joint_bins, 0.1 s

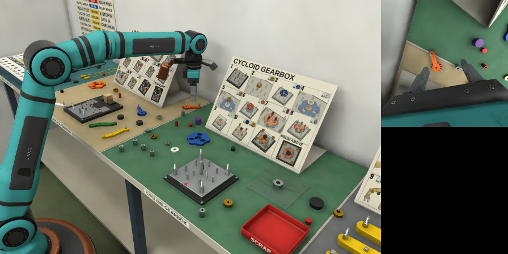R joints 28 19 78 0 83 -142, 756 -377 936, 0 0 -100, -92 -40 0, 77. Base. Camera -370 -927 1498, 77 39 -50, 45 -89 0

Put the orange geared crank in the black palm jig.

128 128 130 128 126 128 178 128 128 128
